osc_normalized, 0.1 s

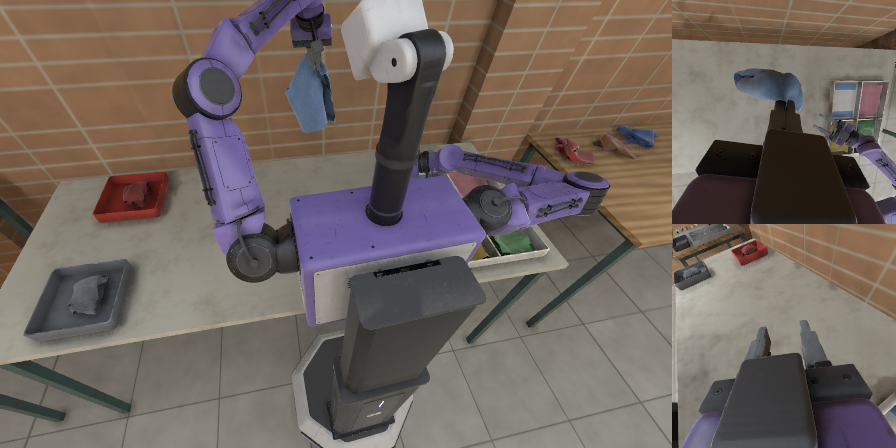R 439 -164 1015, 46 81 -38, 87 -49 0, 44. L 559 28 1312, 39 -16 -91, -22 -97 8, 3. Base. Camera -306 190 1667, 63 -17 -76, -23 -97 3

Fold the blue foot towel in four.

[0.000, 0.000, 0.000, 0.000, 0.000, 0.000, 0.07, -0.001, 0.003, 0.000, -0.029, 0.016, 0.082, 1.00, 0.000, 0.000, 0.000]
